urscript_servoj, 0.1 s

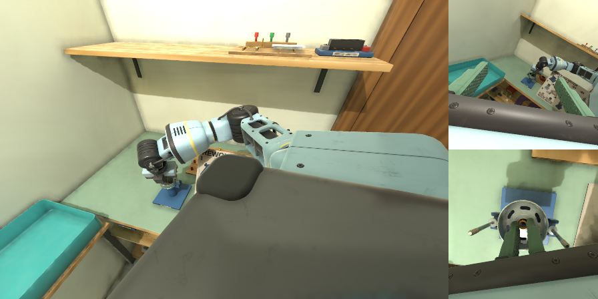R joints 88 52 -92 97 -119 82 106, 508 -351 108, 17 -26 -95, -84 -55 0, 14. L joints 3 43 65 137 -56 75 -7, 274 349 471, 62 -78 -7, -75 -62 21, 110. Torso joints 494. Base. Head -61 39. Camera 86 -75 630, 38 -68 -63, -87 -49 0
servoj([1.5406, 0.8995, -1.6044, 1.6883, -2.0707, 1.4393, 1.8571]) # right
rq_move(224) # right
servoj([0.0610, 0.7475, 1.1336, 2.3974, -0.9703, 1.3112, -0.1180]) # left
rq_move(0) # left
set_torso([0.494])
set_base([0.000, 0.000, 0.0000])
set_head([-1.0631, 0.6758])

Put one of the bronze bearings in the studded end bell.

servoj([1.5400, 0.9011, -1.6044, 1.6906, -2.0715, 1.4395, 1.8578]) # right
rq_move(193) # right
set_base([0.000, 0.000, -0.0005])
